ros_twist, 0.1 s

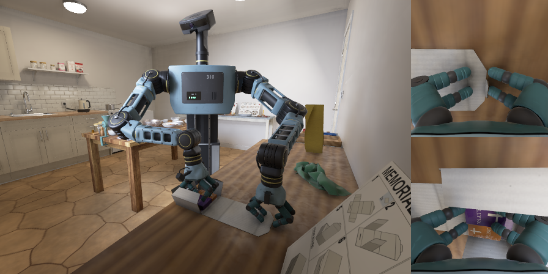R 418 -15 21, 11 16 -98, -55 -81 -20, 39, tips 19 -28 112, 19 28 112, -19 28 112, -19 -28 112. L 514 198 -5, -1 3 -100, 56 83 1, 23, tips 19 20 109, 19 -20 109, -19 -19 108, -19 21 110. Base. Camera 1010 -15 377, -98 3 -21, 3 100 0

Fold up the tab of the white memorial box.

right_twist: {linear: {x: 0.000, y: 0.000, z: 0.000}, angular: {x: 0.00, y: 0.00, z: 0.00}}
right_gripper: {position: 0.043}
right_thumb: {thumb_x: 0.000, thumb_y: 0.000, thumb_z: 0.000}
right_index: {index_x: 0.000, index_y: 0.000, index_z: 0.000}
right_middle: {middle_x: 0.000, middle_y: 0.000, middle_z: 0.000}
right_ring: {ring_x: 0.000, ring_y: 0.000, ring_z: 0.000}
left_twist: {linear: {x: 0.008, y: -0.001, z: 0.006}, angular: {x: 0.18, y: -0.09, z: -0.01}}
left_gripper: {position: 0.023}
left_thumb: {thumb_x: 0.000, thumb_y: 0.000, thumb_z: 0.000}
left_index: {index_x: 0.000, index_y: 0.000, index_z: 0.000}
left_middle: {middle_x: 0.000, middle_y: 0.000, middle_z: 0.000}
left_ring: {ring_x: 0.000, ring_y: 0.000, ring_z: 0.000}
cmd_vel: {linear: {x: 0.000, y: 0.000}, angular: {z: 0.00}}
